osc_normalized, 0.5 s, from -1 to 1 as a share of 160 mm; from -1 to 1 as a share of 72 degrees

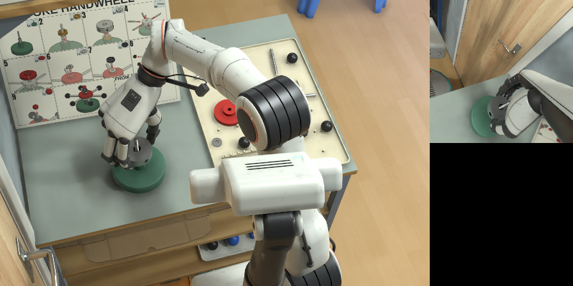R 494 224 996, 0 0 -100, -49 87 0, 58, tips 20 23 176, 35 101 178, 9 104 177, -14 61 79, -31 59 72. Base. Camera -352 344 2333, 51 -19 -84, -30 -95 3

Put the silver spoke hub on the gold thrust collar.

[-0.006, -0.004, -0.057, -0.002, 0.002, 0.013, 0.37, -0.008, 0.000, 0.002, 0.000, 0.000, 0.000, 0.000, 0.000, 0.000, 0.000, 0.000, 0.000, 0.000, 0.000, 0.000, 0.000, 0.000, 0.000]
